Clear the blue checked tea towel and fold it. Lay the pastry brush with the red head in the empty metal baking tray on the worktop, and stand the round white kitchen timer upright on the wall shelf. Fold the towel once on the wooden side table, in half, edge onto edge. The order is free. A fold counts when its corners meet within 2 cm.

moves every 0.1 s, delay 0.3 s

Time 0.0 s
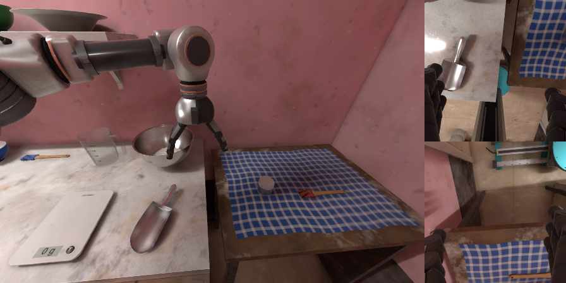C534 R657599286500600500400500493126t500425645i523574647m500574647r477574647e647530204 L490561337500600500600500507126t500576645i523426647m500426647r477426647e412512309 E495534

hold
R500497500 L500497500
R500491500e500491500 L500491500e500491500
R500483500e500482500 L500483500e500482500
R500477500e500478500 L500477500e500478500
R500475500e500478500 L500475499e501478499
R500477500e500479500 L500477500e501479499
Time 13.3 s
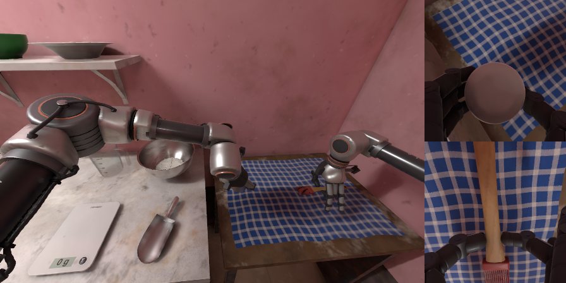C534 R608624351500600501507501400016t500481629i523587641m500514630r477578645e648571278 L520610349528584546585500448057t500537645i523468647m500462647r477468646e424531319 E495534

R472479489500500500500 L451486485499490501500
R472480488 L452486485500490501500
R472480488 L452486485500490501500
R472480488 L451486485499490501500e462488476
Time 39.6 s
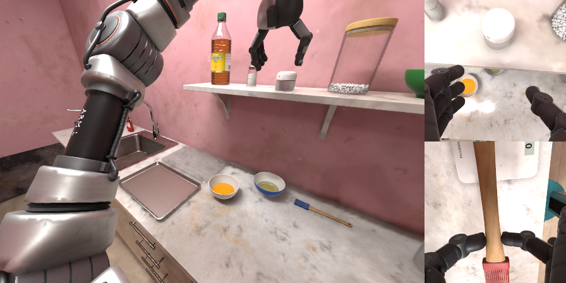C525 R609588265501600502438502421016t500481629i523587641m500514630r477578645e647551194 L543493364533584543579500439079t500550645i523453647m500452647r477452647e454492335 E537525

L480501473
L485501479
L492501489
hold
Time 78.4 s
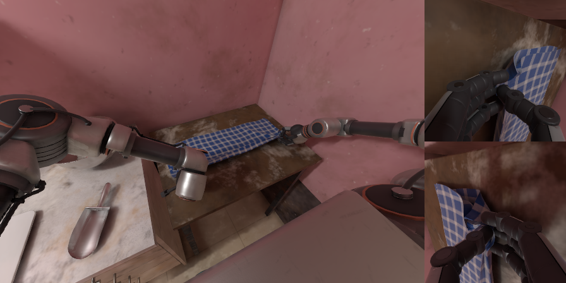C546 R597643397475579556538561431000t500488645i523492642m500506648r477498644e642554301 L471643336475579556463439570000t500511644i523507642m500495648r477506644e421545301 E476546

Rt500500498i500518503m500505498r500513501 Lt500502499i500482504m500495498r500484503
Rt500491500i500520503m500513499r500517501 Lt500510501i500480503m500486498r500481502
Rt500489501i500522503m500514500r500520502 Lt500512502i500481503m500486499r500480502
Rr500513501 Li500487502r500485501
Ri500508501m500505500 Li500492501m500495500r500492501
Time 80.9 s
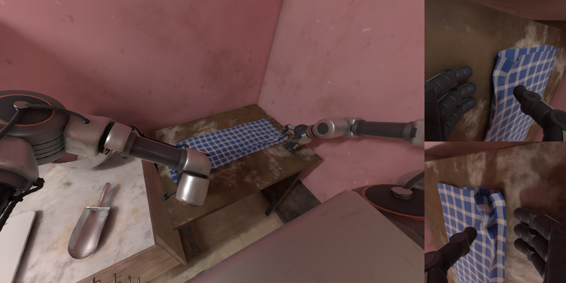C546 R599639393476579556538561430053t500464645i523535647m500535647r477535647e644550297 L473639331475579556463439570053t500535645i523459646m500465647r477465647e421543301 E476546

R495462526489503496500t500498500 L481463527489502496500i500505501
R494465526490502496500 L482465526490502496500
R496469523491502497500 L485470522492502497500
R497475518493502498500 L488477518494502498500
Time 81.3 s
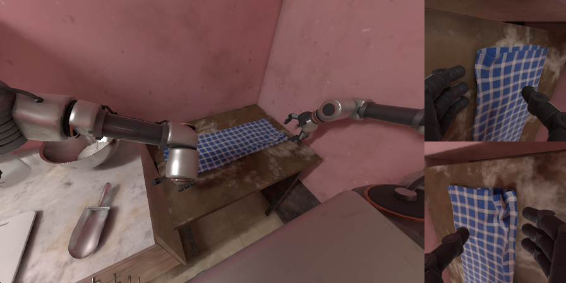C546 R599622398480587545538549422069t500456645i523543647m500543647r477543647e643549298 L467622337480588544462452579069t500544645i523456646m500457646r477458647e408530296 E476546

R498482513495501498500 L491483513495501498500
R499491507497501498500 L495491507
R499497502
R500500500500500500500
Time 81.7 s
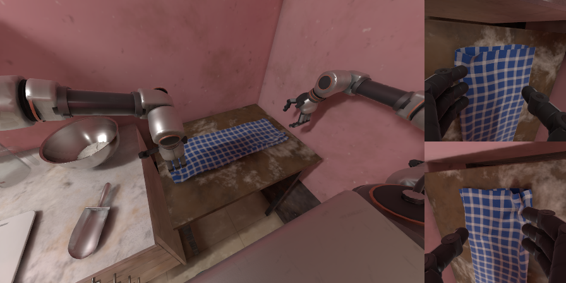C546 R598611405484592535538539416069t500456645i523543647m500543647r477543647e638554308 L462611345485593535462462584069t500544645i523457647m500457646r477457647e400528292 E476546

R500500500
R498500499t500503500i500497500m500497500r500497500 L500500500500501500500t500497500i500503500m500503500r500503500
R489501495500500501500t500508500i500492500m500492500r500492500 L498502502500503500500t500492500i500508500m500509500r500508500
R479502490499500501500t500512500i500488500m500488500r500488500 L497504504500506500500t500488500i500512500m500512500r500512500
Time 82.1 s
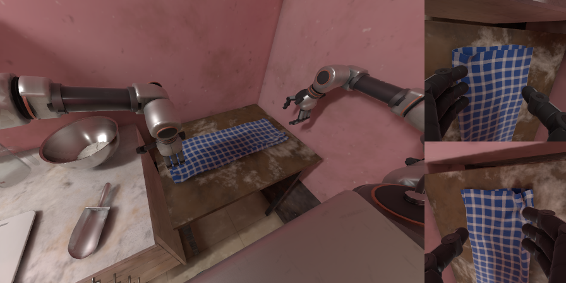C546 R598610406485593534538537415069t500456645i523543647m500543647r477543647e638555309 L461611345485593534462462584069t500544645i523457647m500457646r477457647e400528292 E476546

R468503485498500502500t500512500i500488500m500488500r500488500 L496507506500510500500t500488500i500512500m500512500r500512500
R459504481498499503500t500512500i500488500m500488500r500488500 L495508507500513500500t500497500i500502500m500501500r500502500
R456504479497499503500t500512500i500487500m500488500r500488500 L495508508501514500500t500490498i500505499m500505499r500505499
R456504478497500503500t500512500i500487500m500488500r500488500 L495508508501514500500t500496500i500503500m500503500r500503500
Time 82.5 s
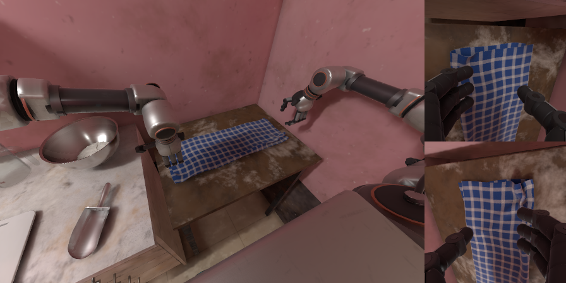C546 R588611402483593533537537415050t500465645i523532647m500532647r477532647e637555309 L461612347488593535470463588049t500535645i523467647m500468647r477468647e398530291 E476546

R456504479497500503500t500509500i500496500m500493500r500493500 L495509508501514500500t500493498i500505499r500505499
R456504479497499503500t500506498i500497499m500497499r500497499 L495508508500514500500t500500501i500501500r500501500
R456504479498499503500t500502500i500497500m500498500r500498500e491505513 L495508507500514500500i500501500
R456504479498500503500t500502500i500498500m500499500r500499500e490504514 L495509507501514499500t500502501
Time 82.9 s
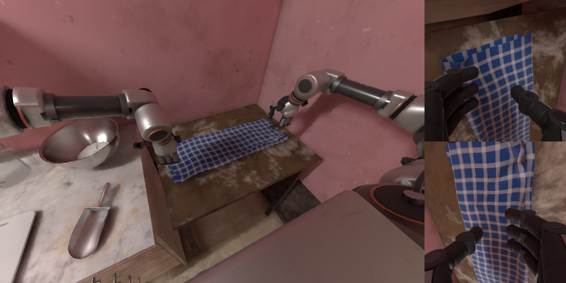C546 R569613392479593529536535414024t500478645i523519647m500519647r477519647e635557313 L459616351496592538490462592039t500529644i523472646m500472646r477472647e393534290 E476546

R456503479497500503500t500508498i500495499m500495499r500496499 L494509508501514499500
R456503478497499504500t500501500i500498500m500498500r500498500 L494508508500513500500
R456504479497499504500t500503499i500497499m500498499 L495508508500513500500
R457504479497500503500t500509497i500494498m500495499r500495499 L496509508501514500500e493511497
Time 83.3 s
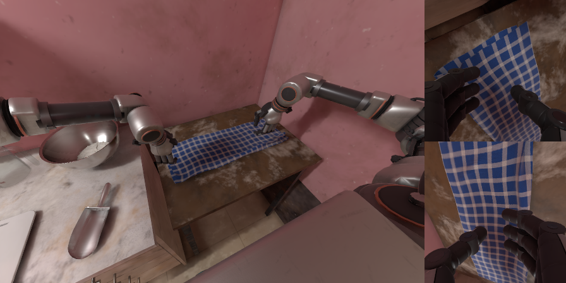C546 R549615383475593526534534412018t500482644i523517647m500517646r477517646e631559319 L456620354505592538510461592039t500529645i523472646m500472646r477472646e388539288 E476546

R456504479497500503500t500501500i500499500m500499500r500499500 L495508508501514500500e495510498
R456504479498500503500t500506498i500497499m500497499r500497499 L494508508501514500500
R456504479498500503500t500496502i500503501m500502501r500501501 L495509508501514499500
R456504479497499503500e473509521 L495508509500514499500
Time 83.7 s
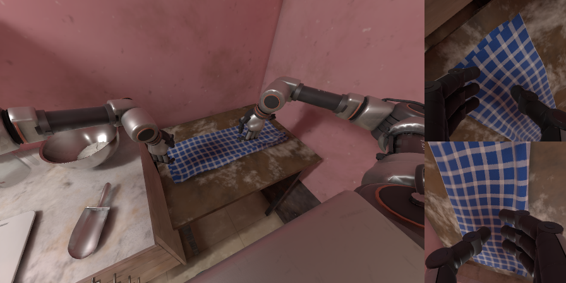C546 R532616375471593523533532411009t500487643i523512645m500513646r477514646e625563325 L455623357511592537527461588039t500529645i523472646m500472646r477472646e386543287 E476546

R456504479497499503500 L495508509500514500500
R456504479498500503500 L495509508501514500500
R456505480498500503500 L495509508501514500500
R456507481497499503500 L495508508501514500500
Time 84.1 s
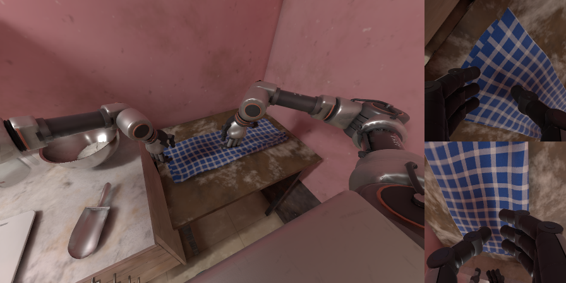C546 R509618364466592519532530410012t500485644i523514646m500514646r477515647e610569337 L453627361521592533547461579039t500529645i523472646m500472646r477472646e384550286 E476546

R456510482497500503500 L495508508501513500500
R457513483498500503500 L496509508500513500500
R457516485 L496509508500514500500
R457518487e458513509 L495508508501514499500
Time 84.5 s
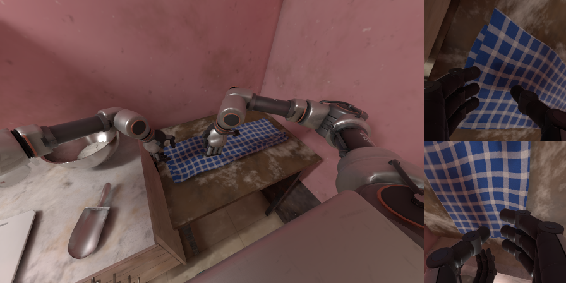C546 R489621356463591515531528409013t500484645i523515646m500515646r477515647e594575345 L450631365527592529563460567039t500529645i523472646m500472646r477472646e383558286 E476546

R459520489e460511507 L495508508501513499500
R462520490 L495508507501512500500
R469518492 L497506507501511500500
R476515494 L498505505500509500500
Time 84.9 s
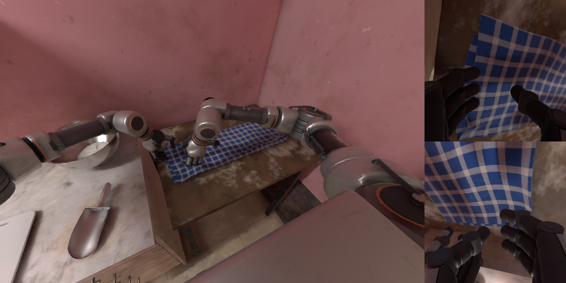C546 R470629350461591514531528409013t500484645i523515646m500515646r477515647e576581349 L449635368534591523575460552039t500529645i523472646m500472646r477472646e386565287 E476546

R483510496 L499503504500506500500
R488507497 L499502502500503500500
R494504499 L499501501
hold
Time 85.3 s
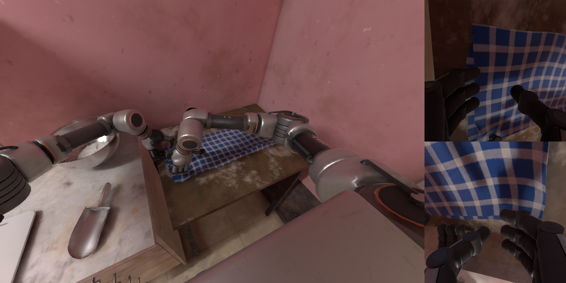C546 R459636347461591514531528409013t500484645i523515646m500515646r477515647e564586349 L447637371537591518581459541039t500529645i523472646m500472646r477472646e388568288 E476546

hold
hold
R500506500 L500507500501501501500
R499512500 L499514500
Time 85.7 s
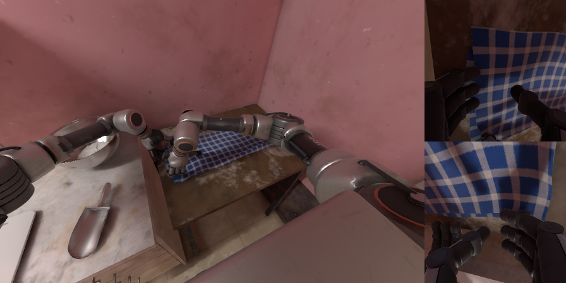C546 R457637347461591515531528409013t500484645i523515646m500515646r477515647e562586349 L447637371537591518582459540039t500529645i523472646m500472646r477472646e389569288 E476546

R499511500 L500513500
R500507500 L500508500
hold
R500501500
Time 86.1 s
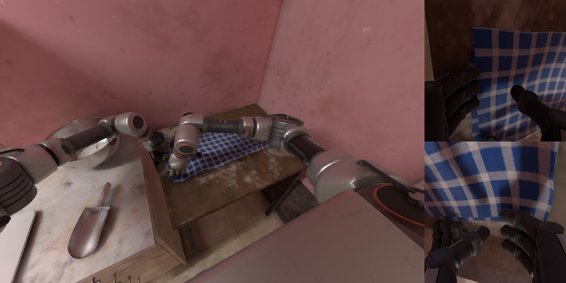C546 R457641347461591514531528409013t500484645i523515646m500515646r477515647e562588348 L447641371536591518583460539039t500529645i523472646m500472646r477472646e390571288 E476546

hold
hold
hold
hold
L500501500
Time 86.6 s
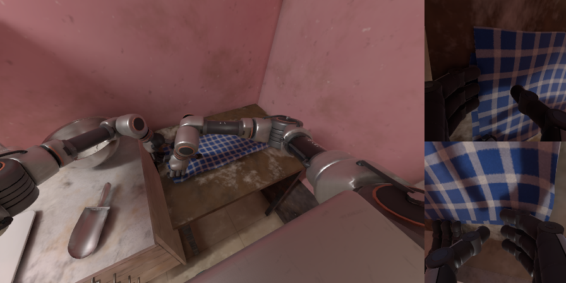C546 R457642347461591515531528409013t500484645i523515646m500515646r477515647e562589348 L447642371536591518583460539039t500529645i523472646m500472646r477472646e390571288 E476546

L500502500
L500503500
L499503500
hold
L498503501
hold
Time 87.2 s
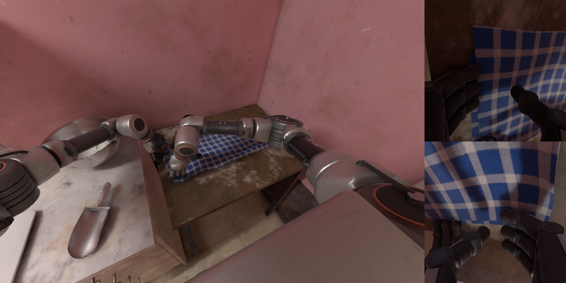C546 R457641347461591515531528409013t500484645i523515646m500515646r477515647e562589348 L447643371536591518583460539039t500529645i523472646m500472646r477472646e389572288 E476546

Li500499500
hold
hold
L499503500m500499501
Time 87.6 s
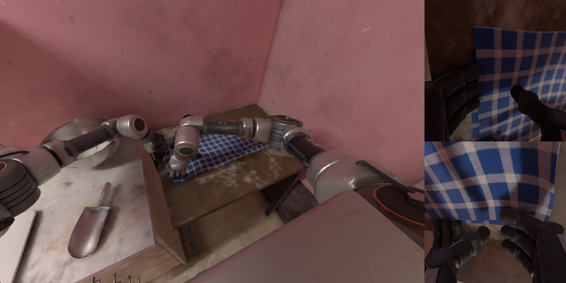C546 R457641347461591515531528409013t500484645i523515646m500515646r477515647e562589348 L447643371536591518583460539039t500529645i523473646m500473646r477473646e390572288 E476546

Li500499501r500498501
R500502501 Lm500498501
R500503501 Li500498501
R499503500 L499503501
R500503499 Lr500497501
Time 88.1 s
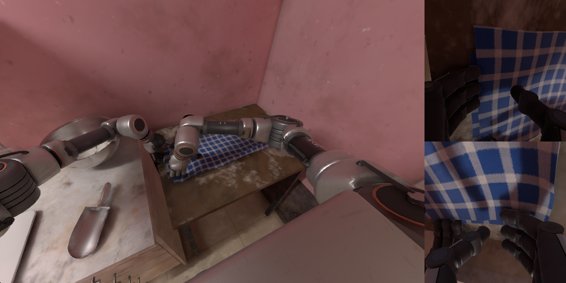C546 R457641347461591515531528409013t500484645i523515646m500515646r477515647e562589348 L447643371536592518583460539038t500529645i523473646m500473647r477473646e390572288 E476546

R501503499
R502502498 Lm500497500
R503502496 Li500497500
R504502496i500501501
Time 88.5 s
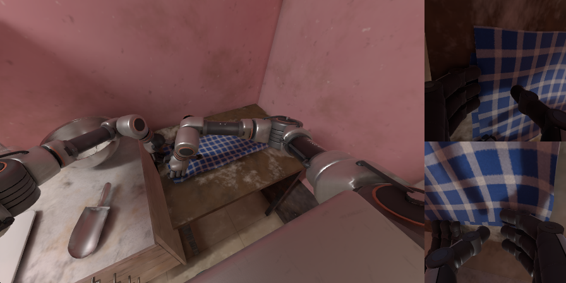C546 R457642347461591515531528409013t500484645i523515646m500515646r477515647e562589348 L447643371536592518583460539038t500529645i523473647m500473647r477473646e390572288 E476546

R504502496i500502501 Lm500497501r500496501
R504502496
R503502495i500504502 Lm500497501
R503501496i500506502 Li500497501
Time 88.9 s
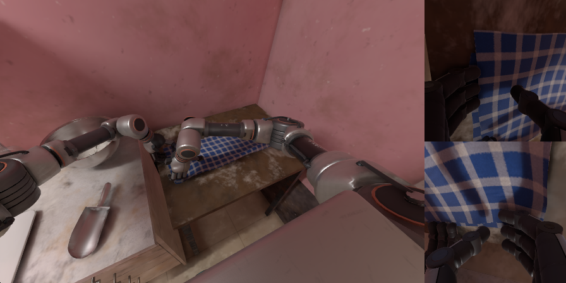C546 R459643345461591515531528409013t500484645i523512646m500515646r477515647e564590348 L447643371536592518583460539039t500529645i523472646m500473646r477473646e390572288 E476546

R503501497 Lr500496501
R502502498i500508503
R501502499 Lm500496501r500495501
R501502499i500509503
